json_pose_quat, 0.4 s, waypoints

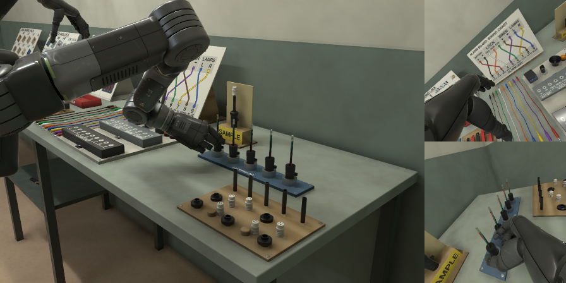R 576 -189 861, 82 5 -57, 3 -100 -4, 21, tips 15 21 125, 15 72 125, 7 43 74, -10 40 66, -21 39 59. L 439 362 1104, 0 0 -100, -100 0 0, 96, tips 15 12 123, 21 -106 124, 4 -106 125, -13 -107 122, -28 -104 102. Base. Camera -113 -926 1197, 64 70 -32, 74 -68 0
{"right": {"position": [0.576, -0.189, 0.861], "rotation": [0.025, -0.885, -0.005, -0.464], "gripper": 0.021, "thumb": [0.015, 0.021, 0.125], "index": [0.015, 0.072, 0.125], "middle": [0.007, 0.043, 0.074], "ring": [-0.010, 0.040, 0.066], "little": [-0.021, 0.039, 0.059]}, "left": {"position": [0.439, 0.362, 1.104], "rotation": [0.001, 0.707, -0.707, -0.001], "gripper": 0.096, "thumb": [0.015, 0.012, 0.123], "index": [0.021, -0.106, 0.124], "middle": [0.004, -0.106, 0.125], "ring": [-0.013, -0.107, 0.122], "little": [-0.028, -0.104, 0.102]}, "base": [0.000, 0.000, 0.000]}

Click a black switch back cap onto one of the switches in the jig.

{"right": {"position": [0.497, -0.242, 0.957], "rotation": [0.091, -0.908, -0.190, -0.361], "middle": [0.006, 0.044, 0.074], "ring": [-0.010, 0.041, 0.065]}, "left": {"position": [0.438, 0.362, 1.104]}}
